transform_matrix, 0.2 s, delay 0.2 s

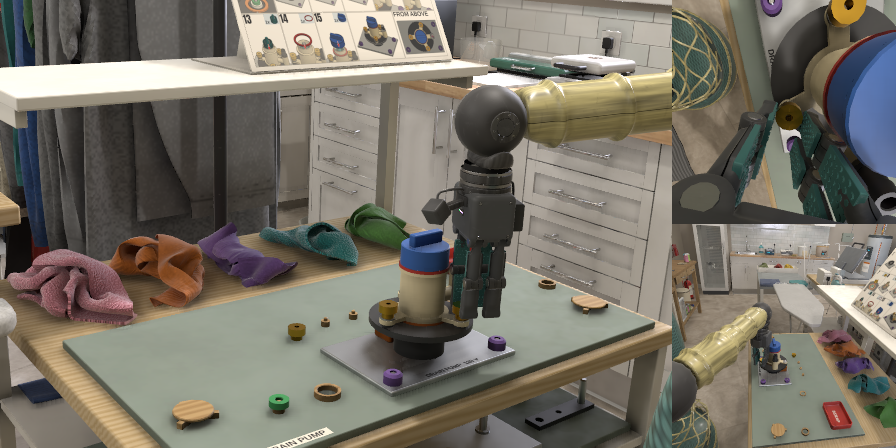R 544 -255 106, 0 0 -100, 81 -59 0, 26. Camera -42 660 533, 64 -71 -30, -73 -68 3
matrix: 0.592 0.806 -0.002 0.544 0.806 -0.592 0.001 -0.255 -0.001 -0.003 -1.000 0.106; gripper: 0.026

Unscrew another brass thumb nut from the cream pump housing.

matrix: 0.892 0.451 0.004 0.538 0.451 -0.892 0.001 -0.249 0.004 0.000 -1.000 0.106; gripper: 0.037
